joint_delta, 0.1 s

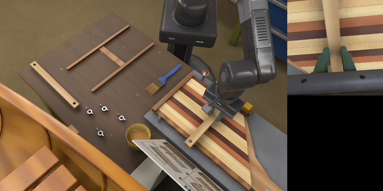R joints -17 45 77 -1 59 53, 606 95 76, 0 -1 -100, -59 -81 0, 23. Torso joints 447. Base. Camera 1040 -97 846, -52 -6 -85, -14 99 2

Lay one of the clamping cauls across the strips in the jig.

R500509506500485500477 B500500500
